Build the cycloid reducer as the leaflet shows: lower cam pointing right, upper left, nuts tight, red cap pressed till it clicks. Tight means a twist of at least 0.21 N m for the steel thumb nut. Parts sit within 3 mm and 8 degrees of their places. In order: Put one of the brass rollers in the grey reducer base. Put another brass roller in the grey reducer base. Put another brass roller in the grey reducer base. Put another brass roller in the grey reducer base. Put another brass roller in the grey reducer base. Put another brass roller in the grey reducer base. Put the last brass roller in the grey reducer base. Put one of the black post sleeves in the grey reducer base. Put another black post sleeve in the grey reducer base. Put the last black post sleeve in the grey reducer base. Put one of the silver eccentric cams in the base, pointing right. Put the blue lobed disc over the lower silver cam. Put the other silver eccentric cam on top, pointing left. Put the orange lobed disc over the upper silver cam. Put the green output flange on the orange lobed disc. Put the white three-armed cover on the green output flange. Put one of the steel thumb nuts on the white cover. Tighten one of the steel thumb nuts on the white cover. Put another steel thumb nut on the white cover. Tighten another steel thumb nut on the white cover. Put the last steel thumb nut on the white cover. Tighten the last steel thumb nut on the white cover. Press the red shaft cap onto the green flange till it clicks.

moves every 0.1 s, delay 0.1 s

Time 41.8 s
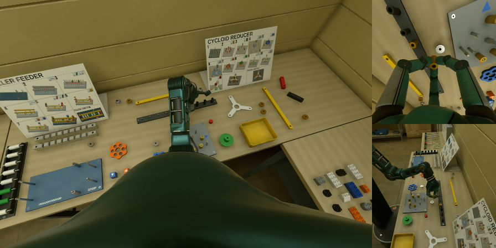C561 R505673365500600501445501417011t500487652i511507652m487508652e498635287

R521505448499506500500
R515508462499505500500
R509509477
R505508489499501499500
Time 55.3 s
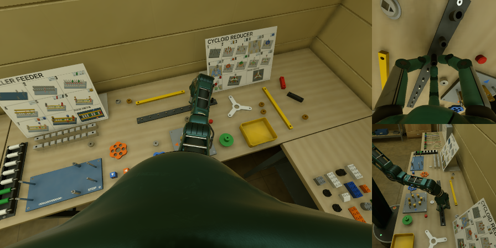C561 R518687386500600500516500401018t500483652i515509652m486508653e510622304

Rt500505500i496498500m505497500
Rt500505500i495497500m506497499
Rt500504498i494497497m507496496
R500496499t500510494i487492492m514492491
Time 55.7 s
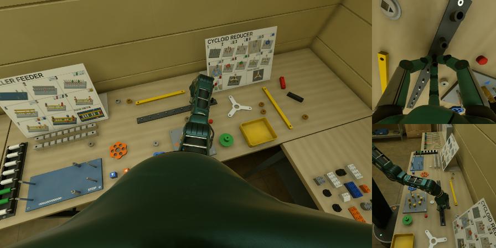C561 R518687387500600500516500401011t500487654i513508654m489507654e510622305

R500491499t500515490i480489486m521488485
R500480499t500515491
R498471495500498500500
R494465482500497500500
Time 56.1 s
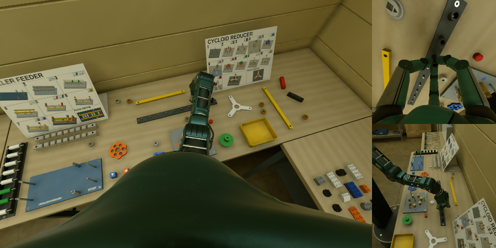C561 R517682386500600500517500401008t500488651i512507652m490506652e510623304

R490465467500496500500
R487472454499494500500i480489487
R485481447499493500500
R483490444499493500500
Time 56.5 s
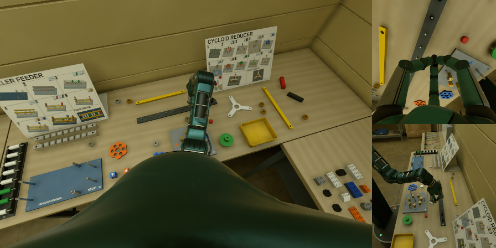C561 R513668371500600501524501403008t500488651i512507652m490506652e508631294

R483495443499493500500
R483499443498494500500
R483501443498494501500
R483502443499494501500
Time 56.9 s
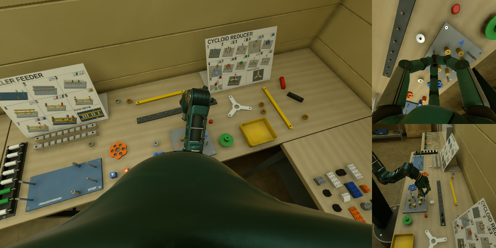C561 R506666347501600501532501405008t500488651i512507652m490506652e504640276

R483503443499494500500
R484504446499494500500
R485506452499495500500
R489508465499497500500
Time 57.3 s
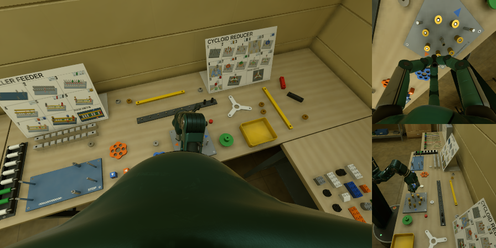C561 R499667324500600501540501408008t500488651i512507652m490506652e501645255

R494508479499498500500
R497506490
R498503496
R499501498499500501500
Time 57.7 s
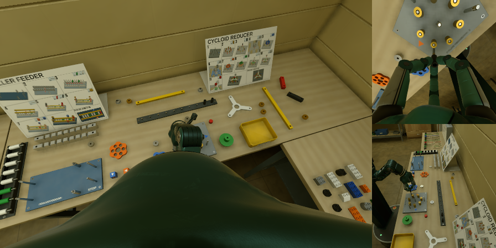C561 R497670316501600501543500410008t500488651i512507652m490506652e500646243

hold
hold
hold
hold
R500505500
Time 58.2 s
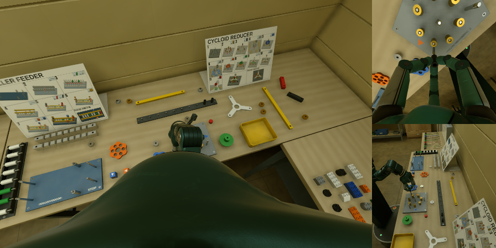C561 R497670315500600500543500410008t500488651i512507652m490506652e500646243

R499509500500500499500
R499511499t500513493i480489486m520489486
R499509499
hold
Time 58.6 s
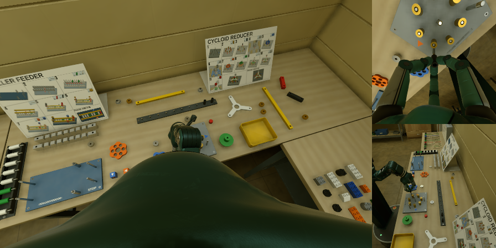C561 R496673315501600500543500409008t500488651i512507652m490506652e500646241

hold
R500500500
Rm520490487
R500501500
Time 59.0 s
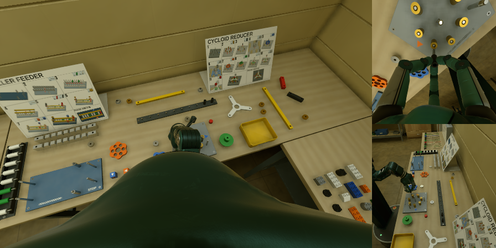C561 R496674315501600500543500410008t500488651i512507652m490506652e500646240

R500508500
R500517500m520490487
R500521501m520490487
R500522500t500510495i484491491m515492491
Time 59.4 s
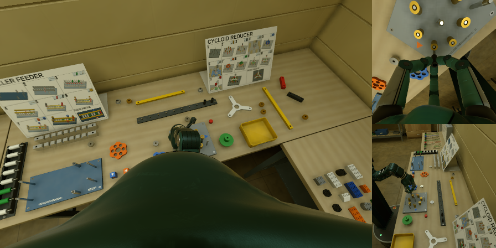C561 R496678315500600500543500410008t500488651i512507652m490506652e500646239

R500519500t500503498i494497497m505497497
R500515500t500499500i501500500m499500500
R500509500t500499500
Rt500499500i501501500m499501500
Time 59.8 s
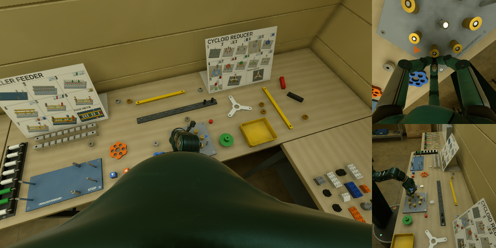C561 R496686316501600500543499410011t500487652i513508652m489506653e500645236

Rt500498500i502501500m498501500
Rt500497500i503502500m497502500
hold
R500497500t500498500i501501500m497502500
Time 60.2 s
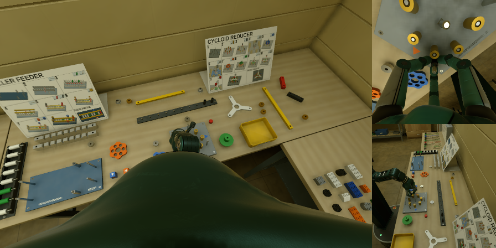C561 R496687316501600500543500410016t500484652i515509652m487508653e500645236

R500486501501500500500t500498500
R500472502m498501500
R500460504502500500500
R500453509504498500500
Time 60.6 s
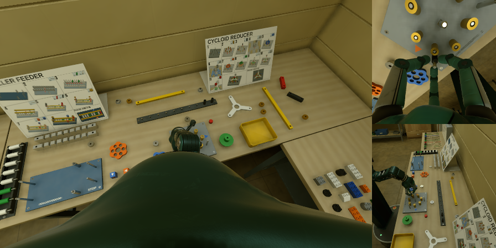C561 R496681316501600501543501410021t500482652i517510652m484509653e500645238

R501454519507489500500
R503460530509478499500t500497500i502501500m498501499
R505473538511467496500m498501499
R506485544514459493500m498501500
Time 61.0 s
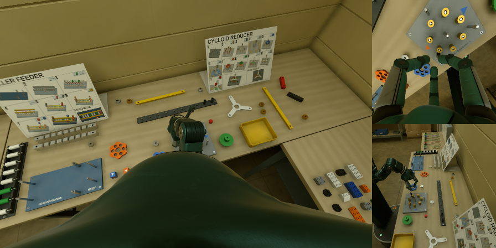C561 R497662324500599511556509418022t500481652i517510652m483510652e501646251

R506490549516457490500
R506489554519458487500
R507487556521459484500
R507484557522460480500
